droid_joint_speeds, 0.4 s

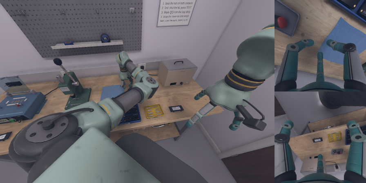R joints 105 24 -79 117 -112 123 144, 378 -63 297, 0 0 -100, 0 100 0, 142, tips 0 -82 147, 71 41 147, -71 41 147. L joints 73 -8 76 83 -29 -123 -19, 513 446 80, 0 0 -100, -99 -17 0, 40, tips 0 28 147, 24 -14 147, -24 -14 147. Torso joints 460. Camera 94 46 597, 57 39 -72, 56 -83 0

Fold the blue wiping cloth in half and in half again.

[0.00, 0.00, 0.00, 0.00, 0.00, 0.00, 0.00, 0.00, 0.000, 0.000, 0.000, 0.000, 0.000, 0.000, 0.000, 0.000, 0.000, 0.00, 0.03, 0.02, 0.02, 0.01, 0.00, -0.01, 0.72, 0.000, 0.000, 0.000, 0.000, 0.000, 0.000, 0.000, 0.000, 0.000, 0.000]
